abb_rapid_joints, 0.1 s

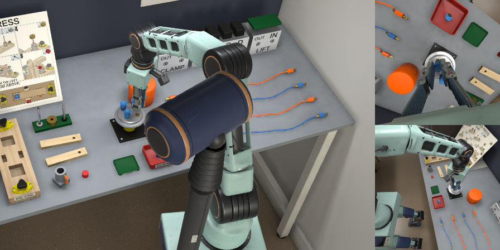R joints -7 24 19 99 -9 58 -29, 482 181 980, 0 0 -100, -85 52 0, 16. Torso joints 329. Base. Camera -798 423 2427, 62 -20 -76, -17 -98 12
MoveAbsJ [-7.0,24.4,18.9,99.3,-9.3,57.9,-29.1], vmax, fine, tool0;
g_MoveTo 16.1;
Set_torso [329.4];
Set_base [0.0,0.0,0.0];

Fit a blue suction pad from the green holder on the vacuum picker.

MoveAbsJ [-7.2,25.2,18.7,100.2,-9.7,56.2,-28.8], vmax, fine, tool0;
g_MoveTo 0.0;
Set_base [0.0,-0.1,0.0];
